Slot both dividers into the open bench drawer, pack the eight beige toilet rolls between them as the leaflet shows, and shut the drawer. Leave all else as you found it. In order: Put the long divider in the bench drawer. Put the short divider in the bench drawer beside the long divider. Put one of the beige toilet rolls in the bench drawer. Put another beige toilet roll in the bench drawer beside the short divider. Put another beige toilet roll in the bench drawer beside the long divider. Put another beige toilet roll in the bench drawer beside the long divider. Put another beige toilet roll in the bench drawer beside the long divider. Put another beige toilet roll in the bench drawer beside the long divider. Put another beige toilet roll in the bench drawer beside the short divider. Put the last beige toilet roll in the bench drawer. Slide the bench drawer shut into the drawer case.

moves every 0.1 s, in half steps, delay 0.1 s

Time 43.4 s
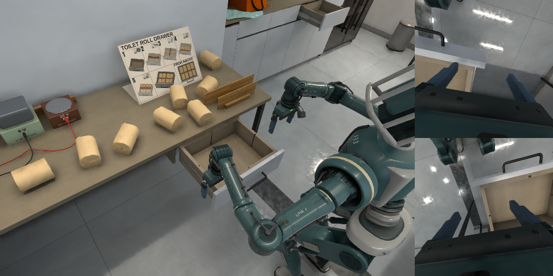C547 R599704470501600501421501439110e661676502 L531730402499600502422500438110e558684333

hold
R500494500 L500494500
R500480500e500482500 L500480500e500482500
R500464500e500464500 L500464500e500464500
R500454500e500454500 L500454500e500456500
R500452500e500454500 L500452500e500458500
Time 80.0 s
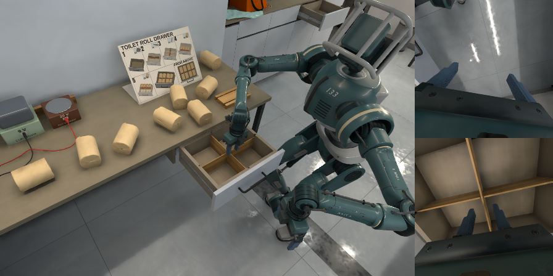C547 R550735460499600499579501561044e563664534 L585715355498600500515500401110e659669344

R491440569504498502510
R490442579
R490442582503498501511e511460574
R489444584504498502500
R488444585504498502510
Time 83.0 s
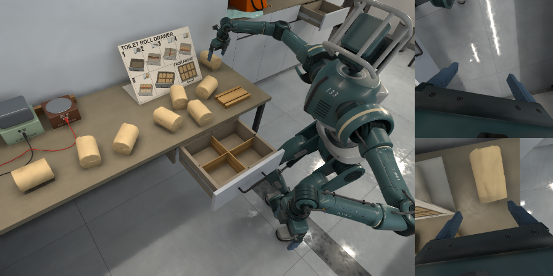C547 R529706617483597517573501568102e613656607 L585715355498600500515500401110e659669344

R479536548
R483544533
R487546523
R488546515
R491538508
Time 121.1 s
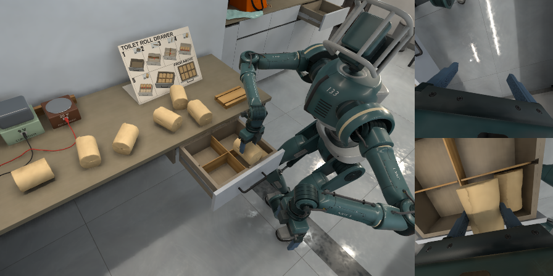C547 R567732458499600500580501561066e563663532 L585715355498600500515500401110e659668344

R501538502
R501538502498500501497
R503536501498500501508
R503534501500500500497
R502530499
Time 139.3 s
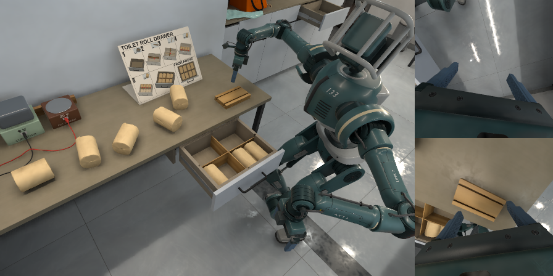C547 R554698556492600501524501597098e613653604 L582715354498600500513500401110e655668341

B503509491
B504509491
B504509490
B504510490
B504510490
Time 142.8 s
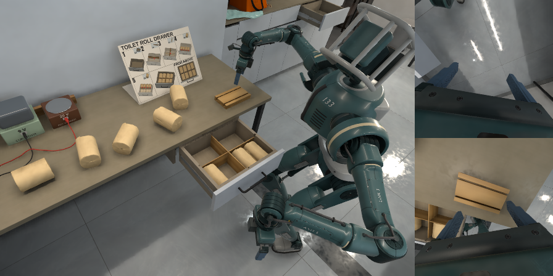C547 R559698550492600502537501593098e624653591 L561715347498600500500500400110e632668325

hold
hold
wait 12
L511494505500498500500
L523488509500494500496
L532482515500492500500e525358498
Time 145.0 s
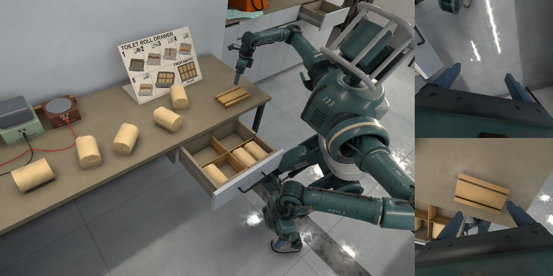C547 R559698550492600502536501593098e624653591 L576706353498600500515500401100e644630328

L548474521500488500500
L534480515502492499500
L517490508502496499500
L507498503499498498503
hold
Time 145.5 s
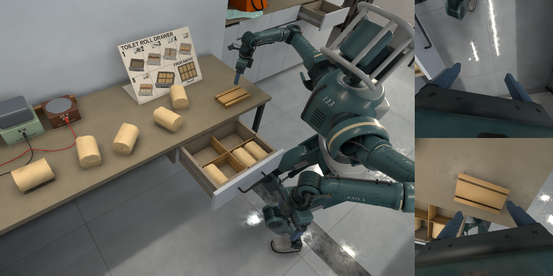C547 R559698550492600502536501593098e624653591 L584702357498600500522500402100e651623332

hold
L500500500500500500495
hold
hold
hold
B500502498
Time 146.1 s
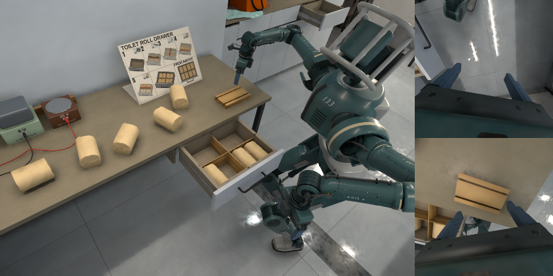C547 R559698550492600502536501593098e624653591 L584702357498600499522500402098e651623332

B499504494
L499500498 B499507490
B499510487
B498514483
B497516480
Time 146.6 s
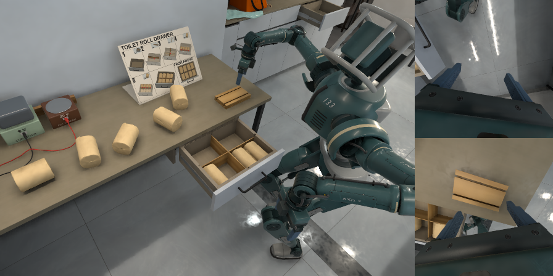C547 R562698550492600502540501592098e628653589 L581702356498600499518500402098e648623329

B497518476
B497521473
B497524470
B497526467
B497527464
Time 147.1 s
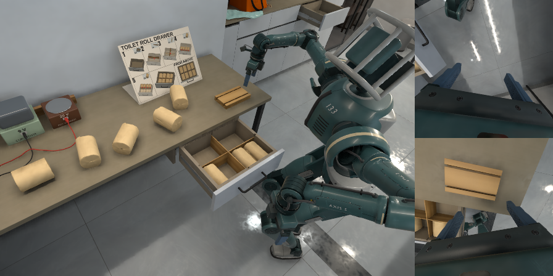C547 R574698547492600503549501587098e642653580 L572702352498600500508500400098e636623319

B496529462
B496531460
B496533458
B496534456
B496536454
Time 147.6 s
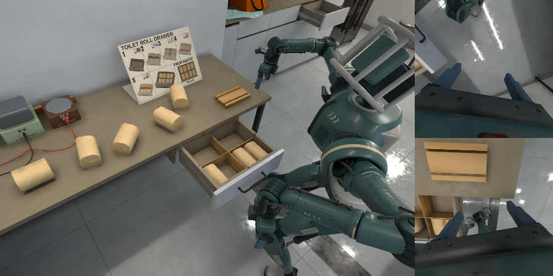C547 R592698540493600504563501577098e666653559 L556702348498600500490500400098e612623304

B496537452
B496537451
B495538451
B495538451
B496538450
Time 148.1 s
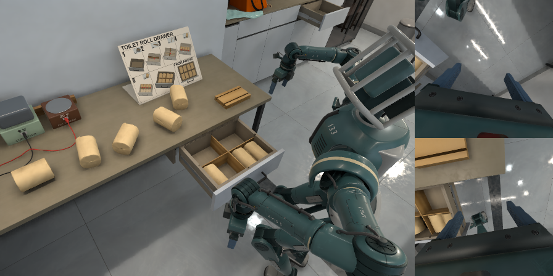C547 R608698531494600506576501565098e683653539 L539702348498600500473500404098e590623295

B496539450
B496539451
B495537452
B495536453
B496536454
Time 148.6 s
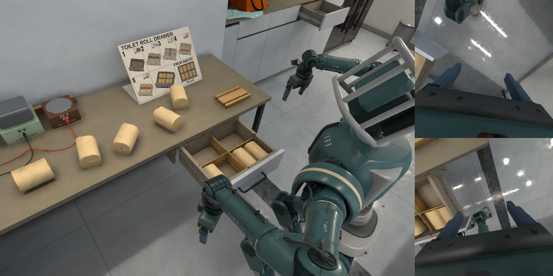C547 R625698515495600507588501548098e701653504 L520702351498600501454500411098e555623288

B496535455
B496533456
B496532458
B496530461
B497528464
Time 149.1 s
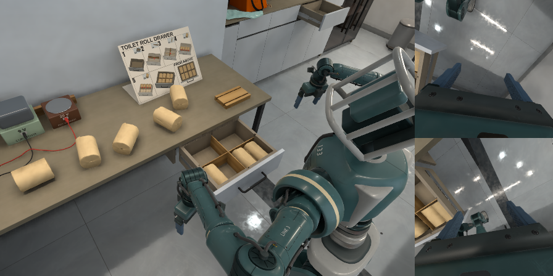C547 R636698502496600507594501534098e709653482 L506702355498600501441500419098e534623288

B497526467
B497524469
B497522472
B497519475
B497516479
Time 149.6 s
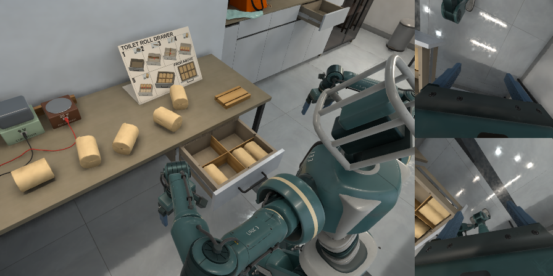C547 R642698489497600508598501521098e713653457 L495702361499600501431500428098e512623291

B498514482
B499511485
B499508489
B499505493
B499503497
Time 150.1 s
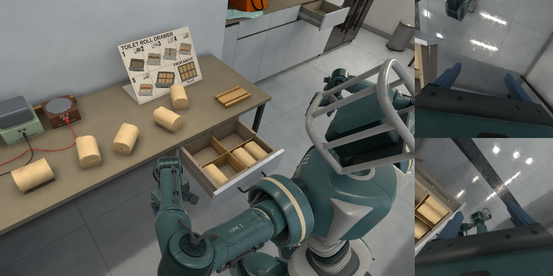C547 R645698484498600508599501516098e713653448 L491702364499600501427500432098e504623293

B500502499
B500503497
B501506493
B501509489
B501512486
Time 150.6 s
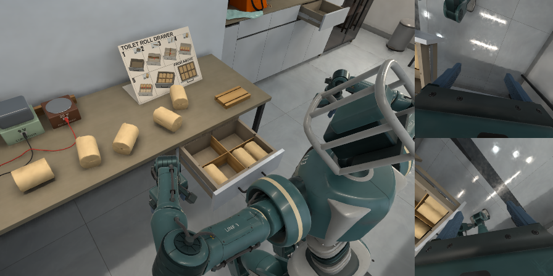C547 R645698482498600508599501514098e713653445 L489702365499600501426500433098e500623294

B501515484
B502518481
B502520478
B503523475
B503525472
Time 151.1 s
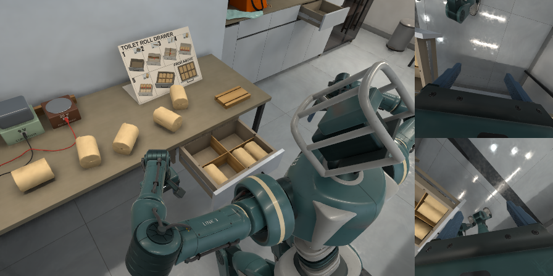C547 R646698476498600508600501507098e711653436 L481702370499600501421500439098e490623298

B503527470
B503529468
B504530466
B504532464
B504534462
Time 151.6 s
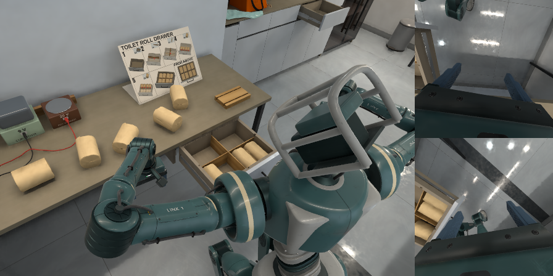C547 R645698464500600508600501493098e704653414 L468702382499600501413500450098e464623311

B504535461
B505536460
B505537459
B505537458
B505538457
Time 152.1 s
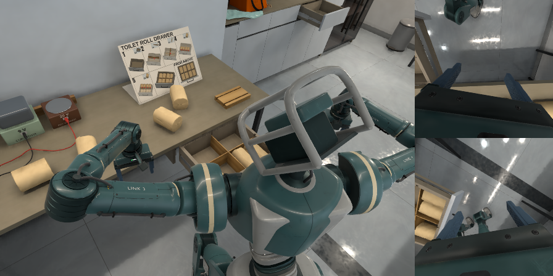C547 R643698450501600508597501477098e692653392 L455702398499600502406500465098e440623328

B505538457
B504538458
B504537458
B505537458
B505537459
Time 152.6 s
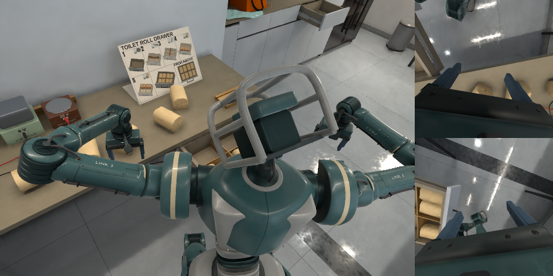C547 R639698438502600508593501463098e681653374 L445702414499600502402500479098e422623345

B504536460
B504534462
B504533463
B504531465
B504530467
